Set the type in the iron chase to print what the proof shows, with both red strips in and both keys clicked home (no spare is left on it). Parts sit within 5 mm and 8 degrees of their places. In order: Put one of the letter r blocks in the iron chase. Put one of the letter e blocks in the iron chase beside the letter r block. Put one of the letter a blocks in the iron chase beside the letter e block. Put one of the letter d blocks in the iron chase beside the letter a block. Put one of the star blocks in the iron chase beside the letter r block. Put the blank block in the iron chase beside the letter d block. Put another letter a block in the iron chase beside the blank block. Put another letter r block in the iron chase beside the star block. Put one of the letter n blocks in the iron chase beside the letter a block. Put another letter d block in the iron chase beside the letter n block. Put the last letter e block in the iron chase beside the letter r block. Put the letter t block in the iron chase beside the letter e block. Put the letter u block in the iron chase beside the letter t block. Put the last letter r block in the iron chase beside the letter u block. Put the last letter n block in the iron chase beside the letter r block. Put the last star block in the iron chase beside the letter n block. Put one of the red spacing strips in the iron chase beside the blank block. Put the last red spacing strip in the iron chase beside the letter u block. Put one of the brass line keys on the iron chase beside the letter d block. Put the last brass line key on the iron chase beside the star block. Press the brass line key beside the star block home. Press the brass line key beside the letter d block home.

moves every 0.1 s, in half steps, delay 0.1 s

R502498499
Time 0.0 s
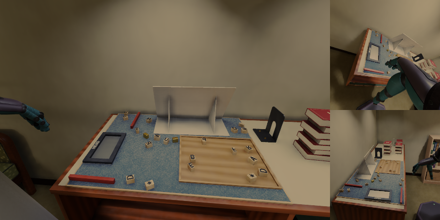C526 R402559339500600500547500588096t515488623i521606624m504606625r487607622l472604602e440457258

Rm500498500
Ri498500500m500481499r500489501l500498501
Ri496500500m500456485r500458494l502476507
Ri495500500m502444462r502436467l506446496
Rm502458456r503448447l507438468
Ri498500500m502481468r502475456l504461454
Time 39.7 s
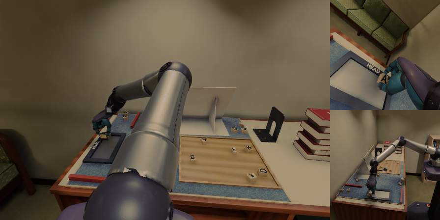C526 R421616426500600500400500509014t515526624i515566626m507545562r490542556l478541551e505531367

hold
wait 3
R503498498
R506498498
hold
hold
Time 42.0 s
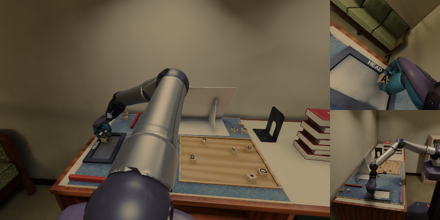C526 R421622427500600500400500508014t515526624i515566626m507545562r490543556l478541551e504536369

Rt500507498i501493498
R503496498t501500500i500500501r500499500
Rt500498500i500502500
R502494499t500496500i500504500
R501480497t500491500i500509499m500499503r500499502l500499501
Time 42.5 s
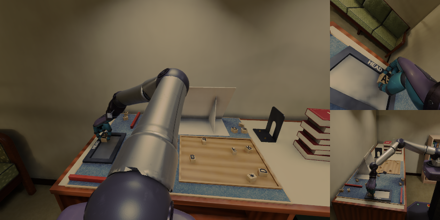C526 R421622427500600500400500508017t515525625i515568626m507545562r490542556l478541551e504536369

R503464498m500499506r500499504l501498505
R513448501500506500500t500496500i500505500m499500507l500499504
R529438505500514500500m499500506r500499506l500499503
R564436511500530500500m500500506l500500502e547444469
R599436516500546500500r500500504
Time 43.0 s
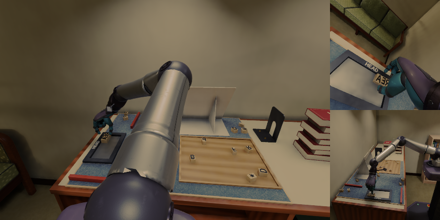C526 R423613428500600500401500513028t515517624i515576626m506544570r490540562l478540555e506530367

R629440518500560500500m500500502r500500502l501500502
R642442517500568500500m500500501r500500502
R648446511500572500500r500500502l500500502
R648448504500576500500l500500502
R650452495500578500500
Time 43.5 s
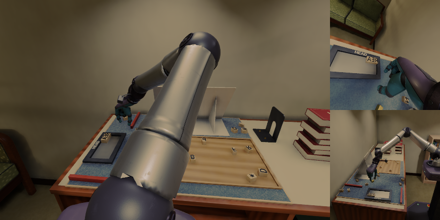C526 R451601431500600500418500557027t515518624i515576626m506544574r490540566l478539558e519512354

R652454487502580499500
R652458480502582499500
R652462473500584500500
R651466464500586500500
R650472455499586498500
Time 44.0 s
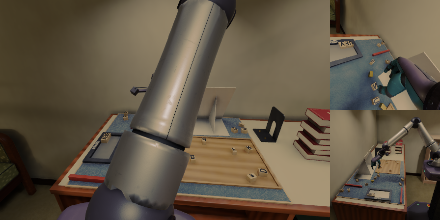C526 R484592428500600500466500594027t515518624i515576626m507544574r490540566l478539559e516490336

R647478447499588498500
R645484441499588498500
R643490437501586497500
R642496431501584497500
R639504428499584498500
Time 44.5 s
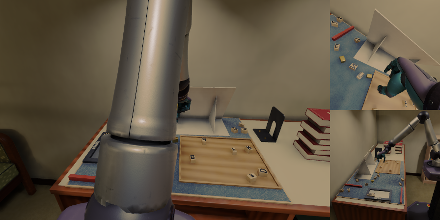C526 R516589416500600500530500595027t515518624i515576626m507544574r490540566l478539559e498478326

R639510424499582498500
R637518420499580498500
R634524420499578498500
R632532421498576497500
R631536419498574497500
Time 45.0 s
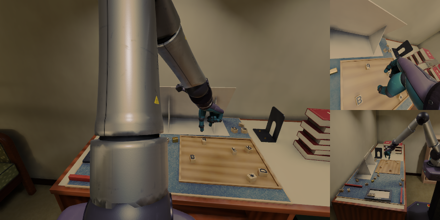C526 R545592400499600501579500561027t515518624i515576626m507544574r490540566l478539559e484479330

R629542420498572497500
R629546420499570498500
R628552421499568498500
R627554424499566498500e555570569
R624558426499562498500e568576563
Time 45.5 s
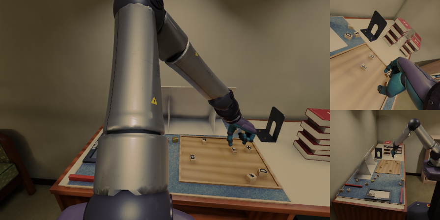C526 R574602383500600500599500512027t515518624i515576626m507544574r490540566l478539559e486491345

R618560432500558500500e573578557
R594562446500546500500
R564560463500530500500
R533542478499516498500
hold
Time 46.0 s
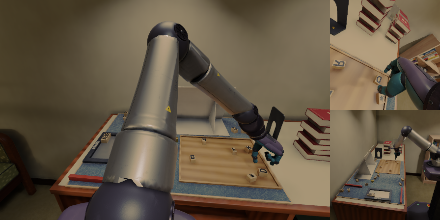C526 R595615372500600500597500476027t515518624i515576626m507544574r490540566l478539559e500506357

hold
hold
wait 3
R497500499
hold
R497500499
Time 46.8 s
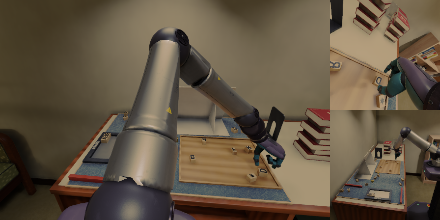C526 R595616371500600500597500475027t515518624i515576626m507544574r490540566l478539559e501509359

hold
hold
R497516499
R497532502
R497542502
R498540501
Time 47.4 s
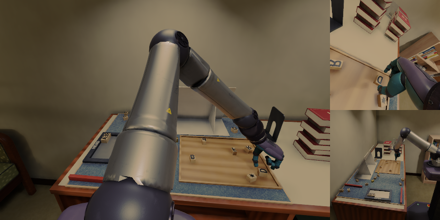C526 R595619371500600500597500475027t515518624i515576626m507544574r490540566l478539559e501511360

R499528498
hold
hold
hold
Rt500505500i500494500
R501500497
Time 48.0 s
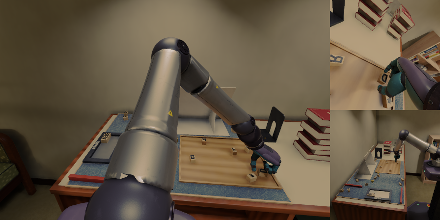C526 R595625372500600500597500475027t515518624i515576626m507544574r490540566l478539559e502515362

Rt500505500i500494500
Rt500505500i500494500
Rt500504500i500494500
Rt500504500i500493500
Rt500501499i500497499
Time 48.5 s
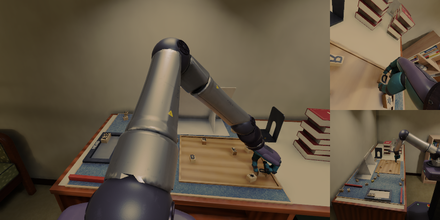C526 R595625371500600500597500475016t515524625i515568626m507544574r490540566l478539559e502515362

R499494498t500506498i501493498r500500499
R499470498t501511497i502489497m500500497r500500497l501500498
R498444501t501515497i502487497
R491428508501494502500t501514497m500500497r500500497l501501497
R478432521501486502500m500500497r500500497
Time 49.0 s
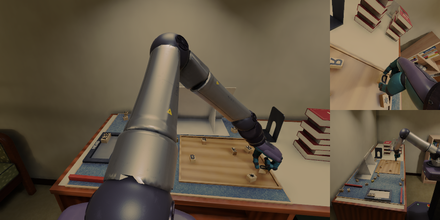C526 R595619372500600500597500475014t515526624i515566626m507544571r490540564l479539557e501512360

R454442550500468500500i502487496m500500497l500500498
R428454576500450500500m500500497r500500497l500500498
R405462593500436500500
R393466596500430500500m500500497r500501497l500501498
R384470593500426500500
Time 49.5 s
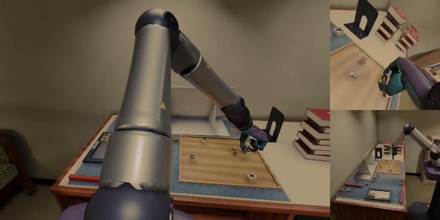C526 R582608385500600500600500506014t515526624i515565625m507544567r490540560l479540554e494500354

R377470590500426500500m500500497r500501497l500501498
R372470581501424502500
R367470575501424502500m500501498r500501498l500501498
R365472567501424502500
R360474560500426500500
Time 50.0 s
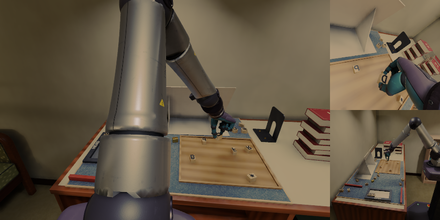C526 R554602404500600499581500559014t515526624i515565625m507545564r490542556l478542551e489488343

R357474555501426502500
R354476548501424502500
R354478540501424502500
R350480534501426502500
R348482527501426502500
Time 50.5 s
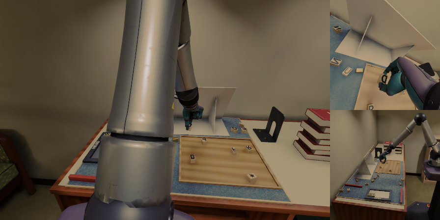C526 R523597416501600500537500593014t515526624i515565625m507545563r490542556l478542551e495481332

R346486524501426502500
R347490519501426502500
R347492514499426503500
R345496508499426503500
R346500505499426503500
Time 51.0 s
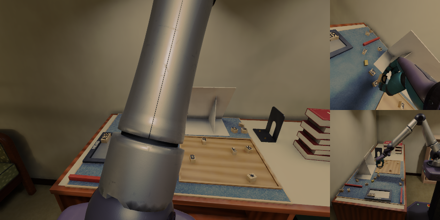C526 R489595420501600500482501598014t515526624i515565625m507545563r490542556l478542551e507482330

R347506500499426503500e565564548
R346512498499424503500e558576563
R346518495499424503500
R348524494499422503500
R350534493499420503500
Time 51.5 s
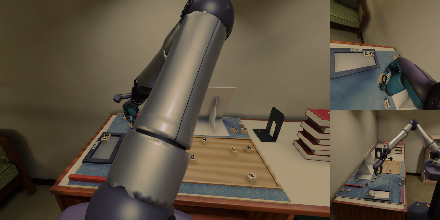C526 R456597421501600500432501573014t515526624i515565625m507545563r490542556l478542551e518495340

R354544493499418503500
R362558494499418503500
R378570496501422502500
R410576497501440502500t502513497m500500499r499501500
R443572497501460502500
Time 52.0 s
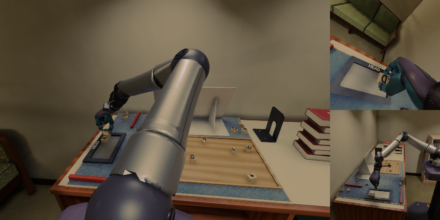C526 R426609420501600500402501521014t515526624i515565625m507545563r490542556l478542551e515521361

R475548498501480502500
R492524498
hold
hold
R501498497500500500500
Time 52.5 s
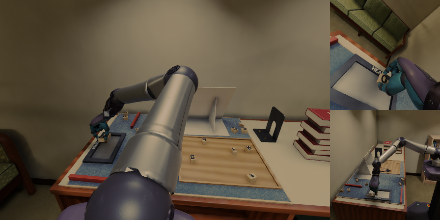C526 R420617420500600500400500509015t516526624i515565625m507545562r490543556l478542551e510533367

hold
R501502497
R502512496504500499500
R502522496507500500500
R502526496507502500500
R502522499507502500500
R499514503
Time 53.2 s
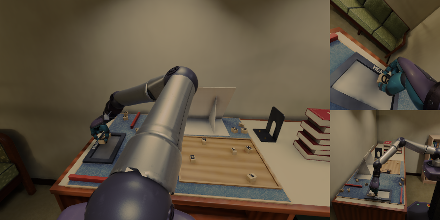C526 R420620420500600503400500509015t516526624i515565625m507545562r490543556l478542551e510534367

R497508507
R497502507
R499500506
hold
hold
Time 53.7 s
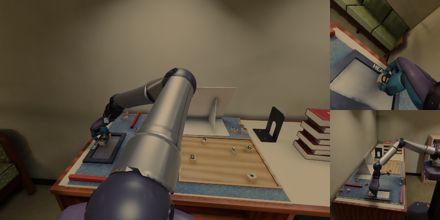C526 R420623422500600505400500509015t516526624i515565625m507545562r490543556l478542551e509535367

hold
R502498499500500500500
hold
R501496497t500507499i501494499
Rt499500500i500499500
Rt500498500i500502500
R502496499t500496500i500504500
R503488498t500492500i500510500m500499503r500499502l500499501
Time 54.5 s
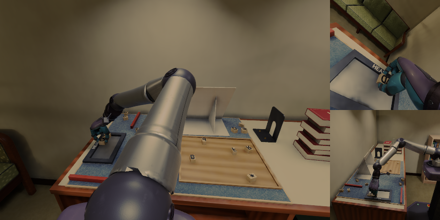C526 R419622422500600505400500509017t516524624i515567626m507545562r490543556l478542551e509535368

R503474498i500509500m500499506r500499504l501498505
R508458495t500497500i500506500m499500507l500499503e513482491
R522448490500498500500i500501500m499500506r500499506l501498505
R552452480500496500500t500501500m500500506l501499504
R589466468498494501500r500499505l501499504
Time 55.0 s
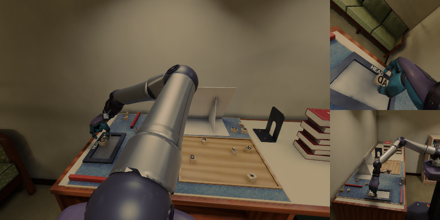C526 R421617421500600505400500509028t516517624i515576626m506544569r490541561l478540555e511532366

R622484456498492501500r500500502
R641492449497490499500r500500502l500500502
R647496447497488499500l500500501
R647498447497488499500e611506425
R649500446498490501500
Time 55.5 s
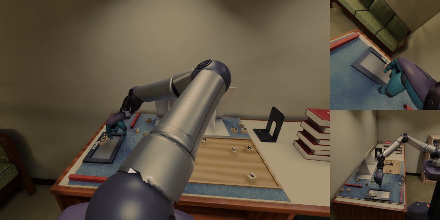C526 R445612413500600504400500503027t515518624i515576626m507544574r490541566l479539560e531528355

R649500446497490499500
R649500446497490499500
R649500446497488499500
R649500446497488499500e572514410
R647500447497488499500
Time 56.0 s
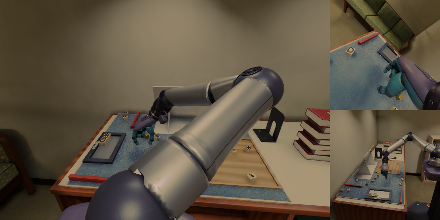C526 R478612402500600503400500495027t515518624i515576626m507544574r490541566l478539560e552529337

R647500447497490499500
R647500447497490499500
R647500447497490499500
R647500447497488499500e533510426
R647500447497488499500e527512432
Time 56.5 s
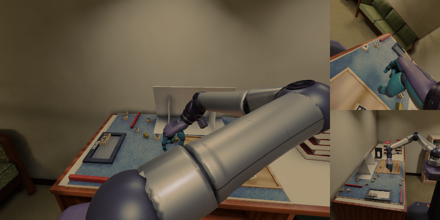C526 R510612390499600502401500487027t515518624i515576626m507544574r490541566l478539560e564531318

R647500447499488498500e523512440
R650498448499490498500e517508446
R650498448499490498500e514510455
R647500447497490499500e510512465
R645500448496490498500e509514473
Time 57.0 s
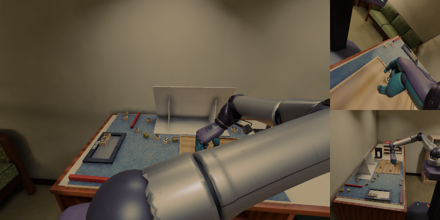C526 R542612379499600502402500479027t515518624i515576626m507544574r490541566l478539560e569534304

R645500448496490498500e506514484
R644500449498490497500e506518491
R625508454499490498500
R596524464499492498500
R560528478
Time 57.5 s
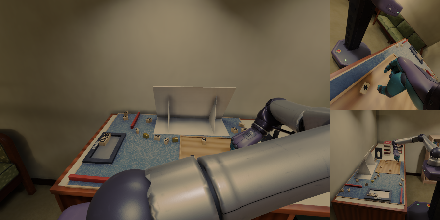C526 R573613368499600501404500472027t515518624i515576626m507544574r490541566l478539560e571538300

R528520489
hold
hold
hold
R500514500
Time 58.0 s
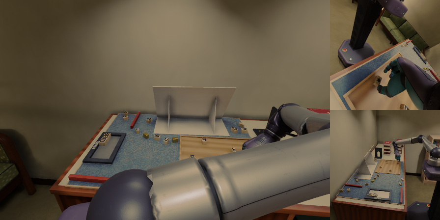C526 R581617365500600500405500470027t515518624i515576626m507544574r490541566l478539560e571541301

R502530499
R502542496
R501542497
R498528497
hold
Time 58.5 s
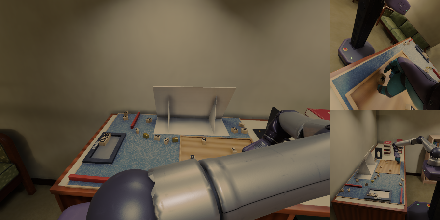C526 R582624365500600500405500470027t515518624i515576626m507544574r490541566l478539560e571544302

hold
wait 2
R499500498t500505500i500494500
hold
Rt500505500i500494500
Rt500504500i500493500
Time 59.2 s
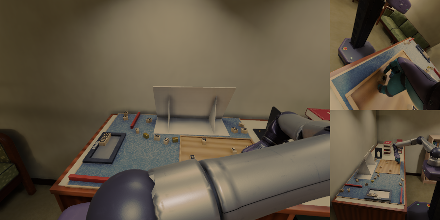C526 R581625365500600500405500470022t516521625i515571626m507544574r490541566l478539560e571545302

Rt500504500i500494500
Rt499504500i500493500
Rt499502499i500496499
R499494498t500507498i501491497m500499499r500500499l500500499
R497470499t501512497i502487496m500500497r500500497l501500497
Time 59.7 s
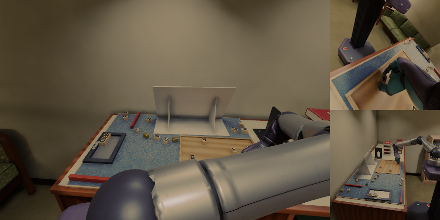C526 R581625365500600500405500470016t515524625i515566626m507544574r490541566l478539560e571545302

R496444501t502514497
R484430505t502515497i502488497m500500497r500500497e496466491
R465434513500502500500m500500497r500500497l501501497
R429454530500506500500t501514497i502487496m500500497
R393474548500508500500t501513497m500500497r500500497
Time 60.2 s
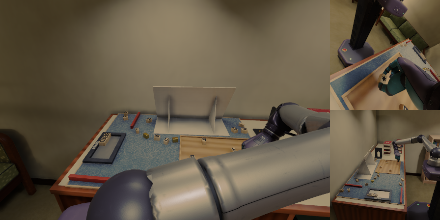C526 R579615366500600500405500470014t516525624i516565626m507544570r490541562l479539556e571539301

R367490560500510500500m500500497r500501497l500500498e493484522
R356496565500510500500e492490532
R353496567500512500500m500500497r500501497l500500498e489492538
R351496569501512502500e486492548
R350498567501512502500e483494554
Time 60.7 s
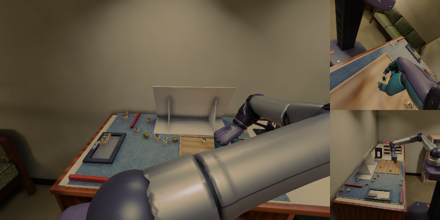C526 R553612379501600500403501477014t515525624i516565626m507544565r490541558l479540553e569535306

R352498566501512502500m500501498r500501499l500501499e478494562
R352498566501512502500e474496570
R352498566501512502500e468498576
R351498569502510499500e463500579
R351498569502510499500
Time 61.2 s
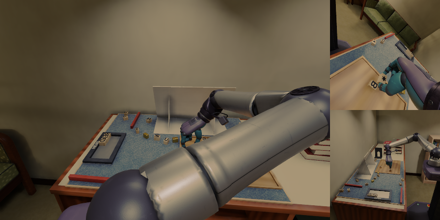C526 R521612394500600499401500486015t515525624i516565626m507545563r490542557l478541551e564534319

R351498569503512501500
R353500567501512502500
R353500567501512502500
R353500567501512502500
R353498567503512501500e420508586
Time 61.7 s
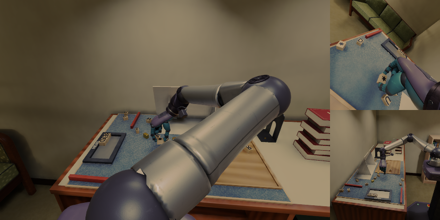C526 R489612409500600499400500494015t515525624i516565626m507545563r490542557l478541551e552533339

R353498567503512501500e412512584
R353498567502512499500e403516582
R355500566502510499500e394516579
R357500567502510499500
R364504563503510501500
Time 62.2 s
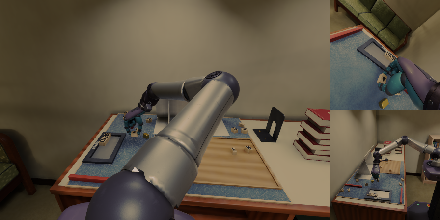C526 R457612424500600499400500502015t515525624i516565626m507545563r490542557l478541551e532535357

R390518551503510501500
R424534533
R462530518
R486516507501502502500
hold
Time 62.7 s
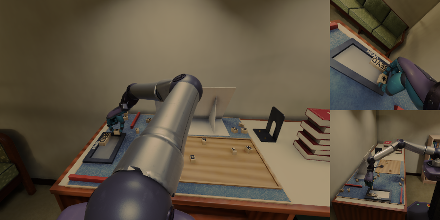C526 R435616434500600500400501508015t515525624i516565626m507545563r490542557l478541551e513540367

hold
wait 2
R503498498
hold
R505498497
R503498498t502513497i501487496r500501499l500501499
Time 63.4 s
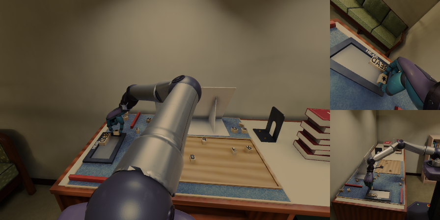C526 R435617434500600500400500508015t515525624i516565626m507545563r490542557l478541551e513541367

hold
hold
hold
R498508497504502499500
R498516497509504499500
